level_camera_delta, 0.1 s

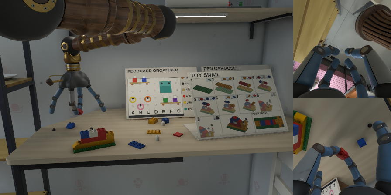R -319 265 922, 0 100 1, -3 -1 100, 25, tips 0 -22 178, 116 0 177, 0 22 178, -118 0 176. L -801 79 756, 0 100 0, 99 0 -17, 30, tips 0 25 178, 25 0 178, 0 -25 178, -25 0 178. Camera 374, 0 23 97, 100 2 0

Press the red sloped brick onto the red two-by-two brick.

R533498463499489500485t500521487i500500500m500471481r502500501 L500500500500500500501i500500500m500500500r500500500
